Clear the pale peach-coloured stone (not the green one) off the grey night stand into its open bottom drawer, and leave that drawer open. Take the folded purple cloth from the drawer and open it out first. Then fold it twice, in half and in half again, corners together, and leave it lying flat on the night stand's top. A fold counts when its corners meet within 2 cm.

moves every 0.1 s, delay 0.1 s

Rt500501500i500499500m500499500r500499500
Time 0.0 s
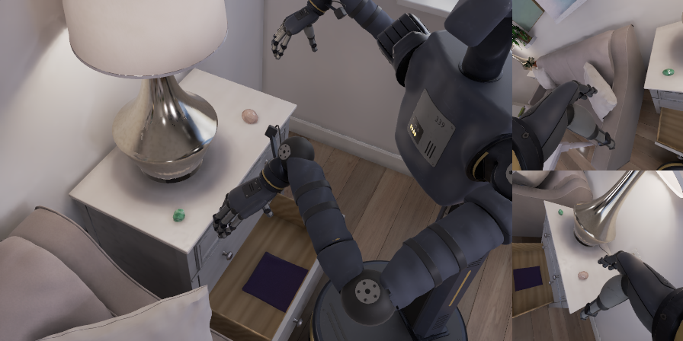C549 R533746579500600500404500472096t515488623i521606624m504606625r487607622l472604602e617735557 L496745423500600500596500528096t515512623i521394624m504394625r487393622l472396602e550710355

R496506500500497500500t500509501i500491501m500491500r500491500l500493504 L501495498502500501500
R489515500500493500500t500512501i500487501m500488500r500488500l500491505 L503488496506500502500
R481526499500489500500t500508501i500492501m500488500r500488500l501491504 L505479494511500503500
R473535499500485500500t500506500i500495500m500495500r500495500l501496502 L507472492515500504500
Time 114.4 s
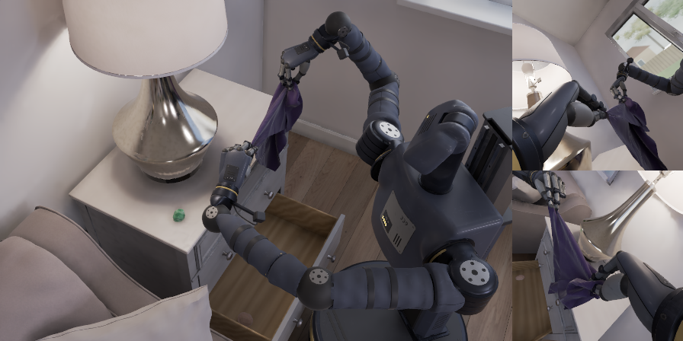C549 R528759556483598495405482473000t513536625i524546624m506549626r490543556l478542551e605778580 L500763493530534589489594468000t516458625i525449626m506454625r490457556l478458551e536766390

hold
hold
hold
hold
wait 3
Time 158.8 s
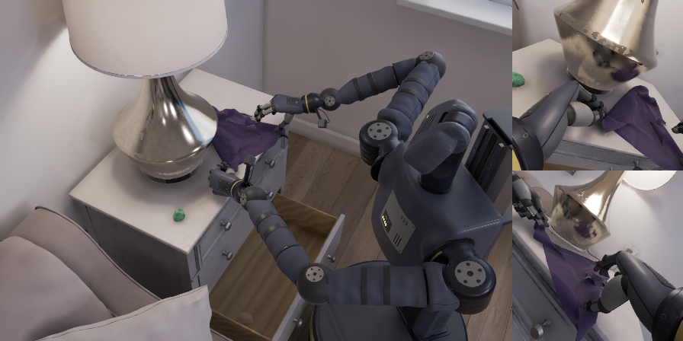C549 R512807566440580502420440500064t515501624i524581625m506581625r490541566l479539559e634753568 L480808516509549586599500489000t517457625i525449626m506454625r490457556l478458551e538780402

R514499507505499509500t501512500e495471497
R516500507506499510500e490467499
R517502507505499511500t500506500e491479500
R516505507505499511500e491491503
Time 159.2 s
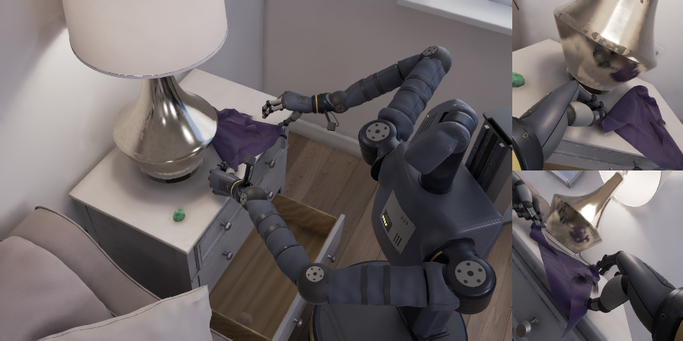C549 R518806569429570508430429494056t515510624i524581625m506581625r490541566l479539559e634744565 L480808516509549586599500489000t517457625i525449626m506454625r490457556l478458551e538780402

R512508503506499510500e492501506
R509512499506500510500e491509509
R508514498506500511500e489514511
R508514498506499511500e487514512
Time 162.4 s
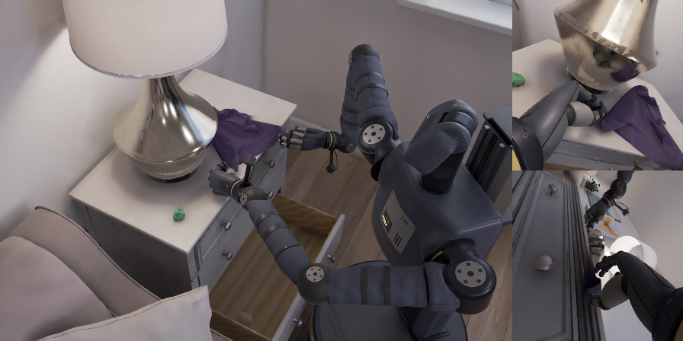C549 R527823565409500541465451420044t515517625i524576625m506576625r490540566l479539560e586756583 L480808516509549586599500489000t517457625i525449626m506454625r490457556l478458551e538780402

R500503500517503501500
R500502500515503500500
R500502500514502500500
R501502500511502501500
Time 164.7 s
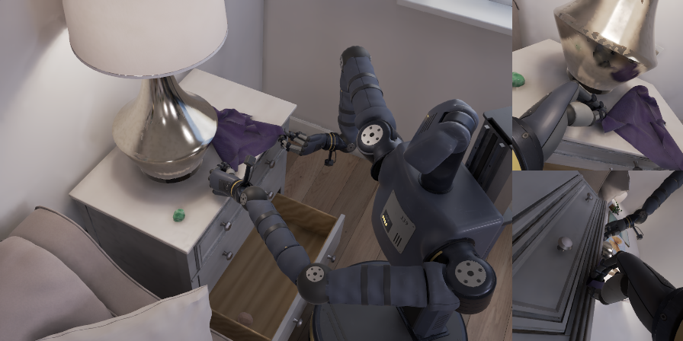C549 R527825567411482543460483410016t515531625i524562626m506562625r490540566l479539560e579758582 L480808516509549586599500489000t517457625i525449626m506454625r490457556l478458551e538780402

Rt500506500i500494500m500495500
Rt500506500i500494500m500495500
Rt500506500i500494500m500495500
Rt500507500i500494500m500495500
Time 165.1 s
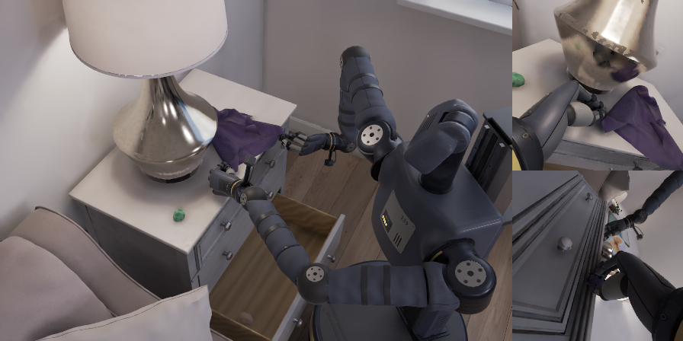C549 R527825567411482543460483410002t515539625i524555626m506556625r490540566l479539560e579758582 L480808516509549586599500489000t517457625i525449626m506454625r490457556l478458551e538780402

Ri500494499m500495500
Rt500507499i499494498m500494500
Rt501511497i498493498m500494498l500500499
Rt502524491i496488495m499489494r500500497l500500498
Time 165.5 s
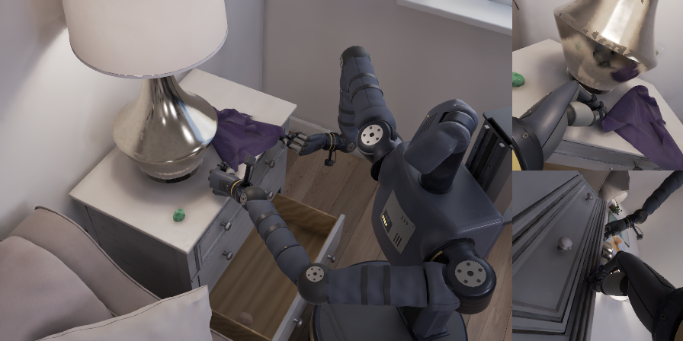C549 R527825567411482543460483410000t515540626i525551626m506552627r490540566l479539560e579758582 L480808516509549586599500489000t517457625i525449626m506454625r490457556l478458551e538780402

Rt504537483i494483492m498484490l501500497
Rt505541479i493482491m497482488r500500497
Rt505541480r500500497l501501497
Rr500500497
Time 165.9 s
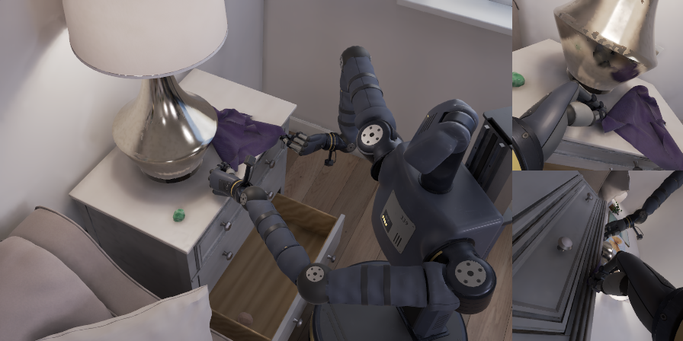C549 R527825567411482543460483410000t514542626i525548625m506551626r490540563l479539557e579758582 L480808516509549586599500489000t517457625i525449626m506454625r490457556l478458551e538780402

Rr500500497l500500498
R501497500498499500500r500500497l500500498
R502493500496499499500l500500498
R503488500493499499500r500501497l500501498 L500499500
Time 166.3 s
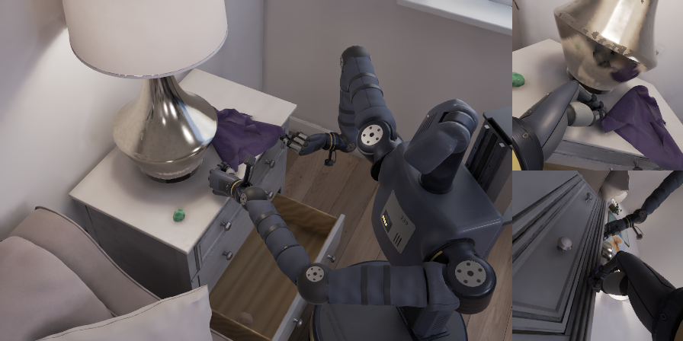C549 R527824567411483543460482410000t514543626i525548625m507551626r491540560l479539554e580757582 L480808516509549586599500489000t517457625i525449626m506454625r490457556l478458551e538780402

R503483501490499499500l500501498 L500498500
R502481501488499498500 L501498500
R501481501486500497500r499501499l500501499 L501498500
R499484502484501496500i493484492 L500497499
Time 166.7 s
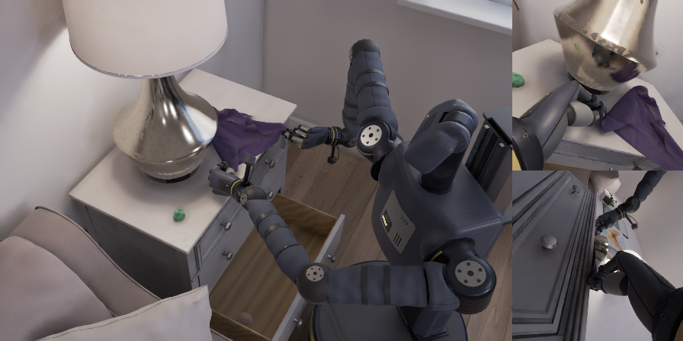C549 R528818567410491543461470413000t514543626i525548625m507551626r491541557l479540552e587750582 L480808516509549586599500489000t517457625i525449626m506454625r490457556l478458551e538780402

R495487504484501496500r499501499l500501499 L500496499501500500500
R491489507484502496500r500501499 L501496500502500500500
R489490509484502496500 L501497500
R487491509485502496500 L502496499501500500500
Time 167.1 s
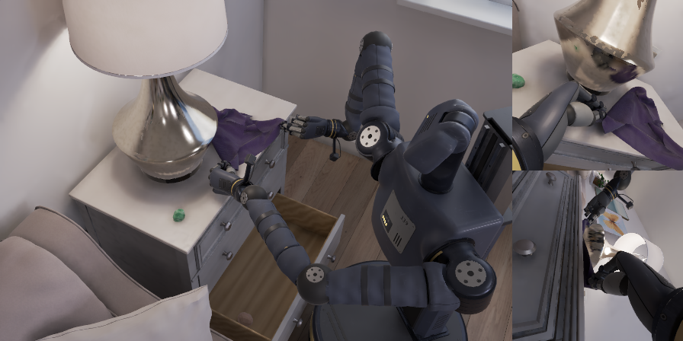C549 R526813569411508546456453423000t514543625i525548625m507551626r490542556l478542551e593742580 L480806516509548587599500489000t517457625i525449626m506454625r490457556l478458551e538780401

R485492510485502496500r500501500 L502496499501500500500
R485492511484503496500 L502496500502500500500
R486491511484503495500 L502496500
R487491509485503495500 L502495500502500499500
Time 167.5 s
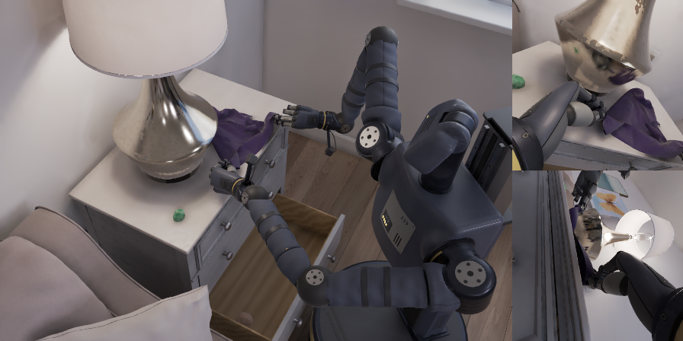C549 R520810574414524545451439438000t514543625i525548625m507551626r490543556l478542551e596736578 L481805516509547588599501489000t517457625i525449626m506454625r490457556l478458551e538781400

R488490508486505496500 L501495499
R488491507486506495500 L501495499502500500500
R489491507486507495500 L501495500502500500500
R490491507487508495500 L501495500502500500500
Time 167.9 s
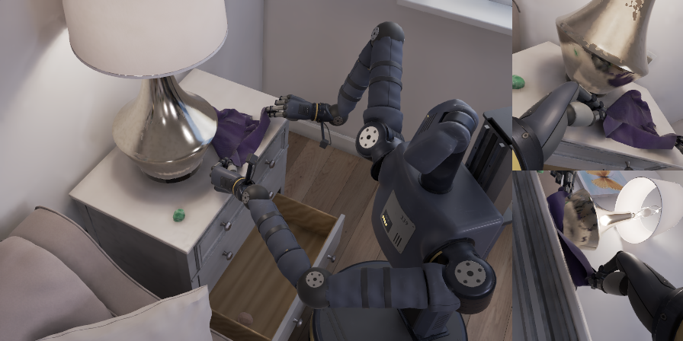C549 R514807578419541543442431457000t514543625i525548625m507551626r490543556l478542551e599731575 L482802516509544589599500489000t517457625i525449626m506454625r490457556l478458551e538781399

R490491506487508495500 L501494499503500500500
R489490506487508495500 L500494499
R489490507487508495500 L500494499502499499500
R488490507487508495500 L501493500502500499500
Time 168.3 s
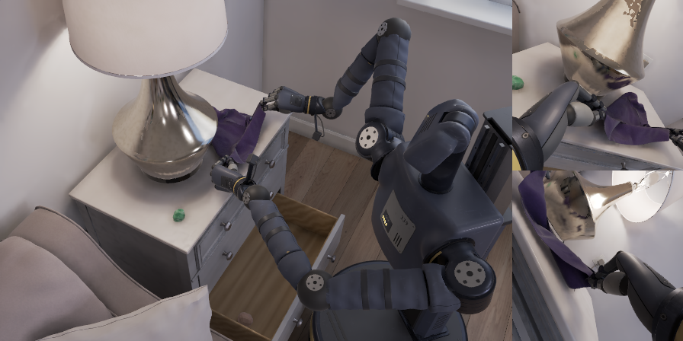C549 R510803581428555542433429479000t514544625i525548625m507552627r490543556l478542551e602726572 L482800516509541591599501489000t517457625i525449626m506454625r490457556l478458551e538782398

R487489508486508495500 L501492500503500500500
R486487508486507494500 L501490500503500500500
R484485509487506493500 L501489500503500499500
R480482510487505493500 L500487500504500500500
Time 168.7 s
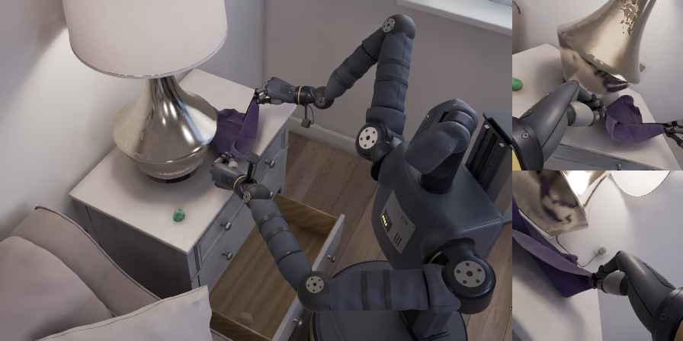C549 R504799584438570537426433502000t514544625i525548625m507552627r490543556l478542551e603721569 L482796516509538592599500490000t517457625i525449626m506454625r490457556l478458551e538782398

R477479510487504492500e498490493 L500484500504500500500e499496498
R475476510487503491500e495491494 L501481500504500499500e497489497
R474474510487503491500e487487493 L501478500505500499500e497485497
R474473510489502493500e481485492 L500477500505500500500e498488498
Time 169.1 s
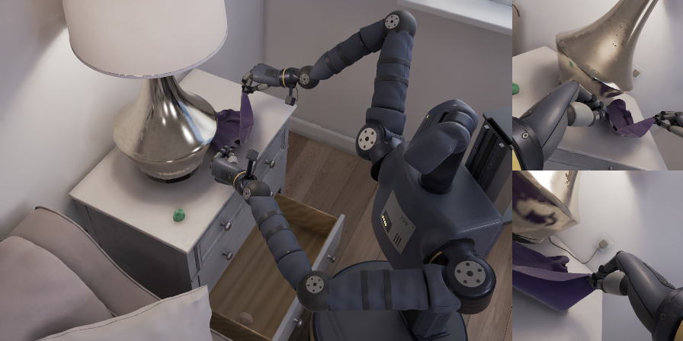C549 R495791589450583524419445520000t514544625i525548625m507552627r490543556l478542551e601716565 L482789516510532594599500490000t517457625i525449626m506454625r490457556l478458551e538780397

R474472509492500495500e479486491 L499476500505500500500e498490499
R475470508497497497500e483491494 L500473501505500499500e498485499
R476468508501495500500 L500469501506500499500e498482499
R477466508503494501500 L500466501506500500500e498480500
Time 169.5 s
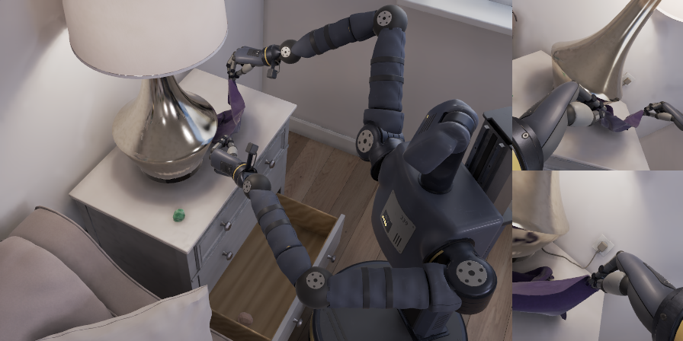C549 R483778592458590514414455526000t514544625i525548625m507552627r490543556l478542551e593710562 L482778517510525596599500490000t517457625i525449626m506454625r490457556l478458551e537774396

R478465508504494501500 L499465501506500500500e499476499
R478463508503494501500 L499464501506500499500e499478501
R478462507503494501500e494502502 L499463502505500499500e500485503
R479463507503495501500e484501500 L500463502505500499500e501487504
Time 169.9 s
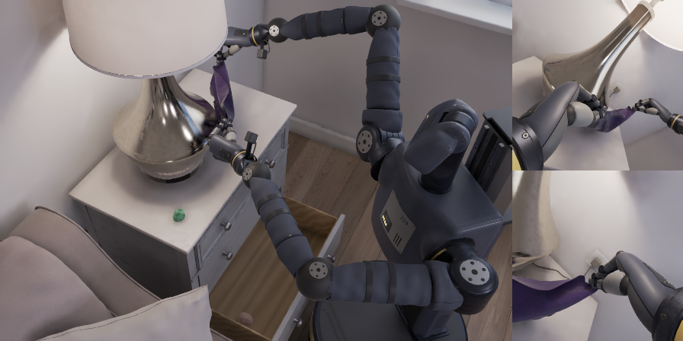C549 R473763596456589514413454515000t514544625i525548625m507552627r490543556l478542551e588710563 L482762517510516598599500490000t517457625i525449626m506454625r490457556l478458551e536764396

R480463507503495501500 L500464502505500499500e501484504
R481463506504496502500 L500463501505500500500e502479503
R482463506504497503500t505537481 L500463502504500500500e503479504
R482462506504498503500 L500464502503500500500e503477507
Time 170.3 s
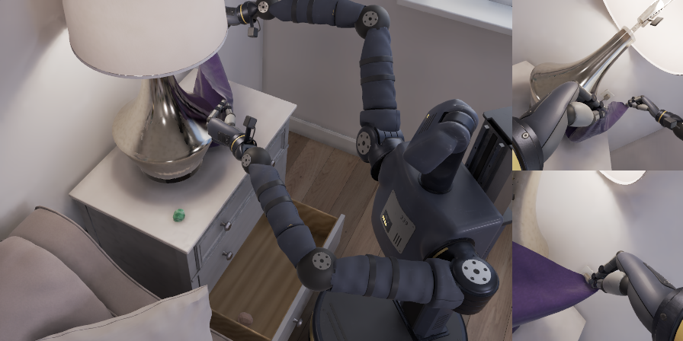C549 R464746599454587515412452507000t514544625i525548625m507552627r490543556l478542551e581711563 L482745518510509599599500490000t517457625i525449626m506454625r490457556l478458551e537756398

R483462506504498502500 L500464502503500500500e505476505
R484462505504498502500 L501463502504500500500e505476507
R485462505503498503500 L501464502504500500500
R487466505503498502500 L501468502503500500500
